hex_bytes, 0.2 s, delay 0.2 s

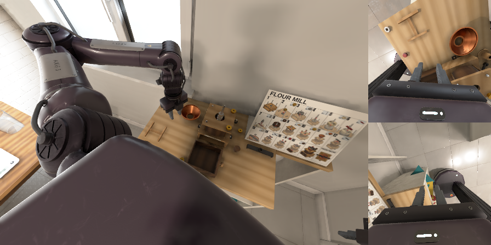R 458 506 -72, 0 100 0, -54 0 -84, 26. L -43 507 386, 0 100 0, 79 0 61, 35. Base. Head 43 56. Camera 719, 0 83 56, 100 0 0

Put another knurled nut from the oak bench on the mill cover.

800800800800800800C46800800800800800800AF578AA2F988800800
